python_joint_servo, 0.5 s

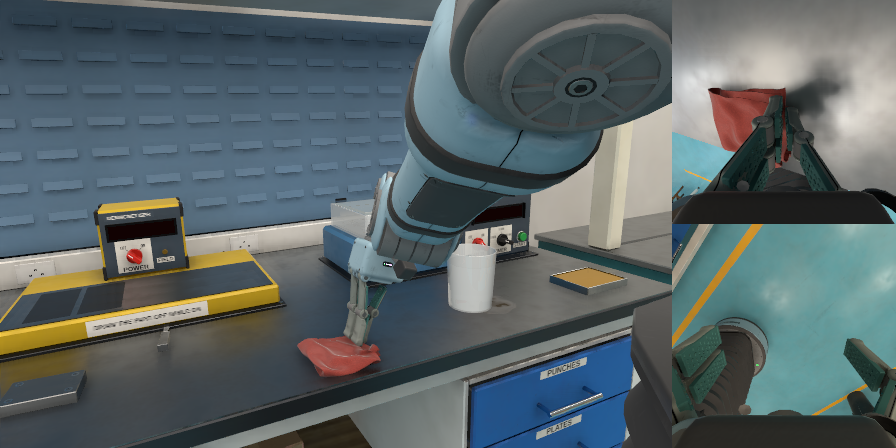R joints 68 21 46 9 -115 -16, 521 -388 161, 0 0 -100, 0 -100 0, 120. L joints 52 22 41 -3 -105 28, 439 451 20, -25 22 -94, 70 -63 -34, 3. Torso joints 323. Camera -171 233 339, 90 37 -21, 37 -93 -4
right.servo_j([1.189, 0.375, 0.800, 0.151, -2.008, -0.286])
right.gripper.move(0.120)
left.servo_j([0.899, 0.392, 0.720, -0.058, -1.828, 0.495])
left.gripper.move(0.003)
torso.move(0.323)

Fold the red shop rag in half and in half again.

right.servo_j([1.192, 0.374, 0.793, 0.149, -2.005, -0.286])
left.servo_j([0.677, 0.589, 1.059, 0.445, -1.816, 0.552])
left.gripper.move(0.006)
